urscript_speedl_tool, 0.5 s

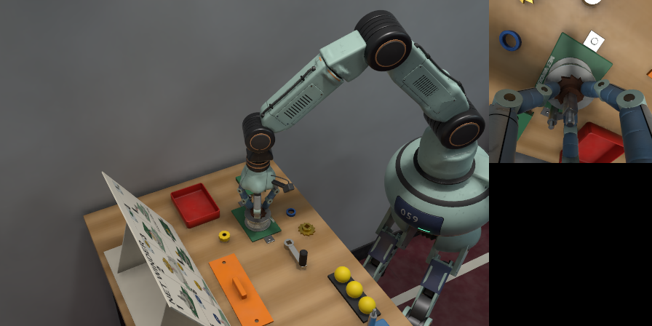R 32 1054 1048, 1 100 0, -89 0 -46, 30, tips 0 -23 147, 20 11 147, -20 12 147. Base. Camera 1118, 0 65 76, 100 0 0

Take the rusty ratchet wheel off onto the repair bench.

speedl(in_tool([-0.001, 0.000, 0.002, 0.00, 0.00, 0.00]), a=5)
rq_move(206)
set_thumb([0.000, 0.006, 0.000])
set_index([-0.004, -0.001, -0.001])
set_middle([0.005, -0.002, 0.000])
set_base([0.000, 0.000, 0.000])
